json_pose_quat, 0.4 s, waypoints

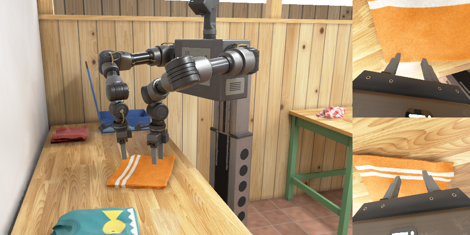R 491 -58 75, -6 5 -100, -40 -92 -2, 57. L 415 108 90, 0 -1 -100, -83 -55 0, 54. Base. Camera 1099 1218 590, -56 -79 -24, -82 57 0
{"right": {"position": [0.491, -0.058, 0.075], "rotation": [0.017, -0.978, 0.203, 0.035], "gripper": 0.057}, "left": {"position": [0.415, 0.108, 0.090], "rotation": [0.002, 0.881, -0.473, 0.002], "gripper": 0.054}, "base": [0.000, 0.000, 0.000]}

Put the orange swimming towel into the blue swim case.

{"right": {"position": [0.498, -0.042, 0.048], "rotation": [0.021, -0.963, 0.266, 0.046]}, "left": {"position": [0.372, 0.084, 0.067], "rotation": [0.001, 0.910, -0.415, 0.004], "gripper": 0.057}, "base": [0.000, 0.000, -0.001]}
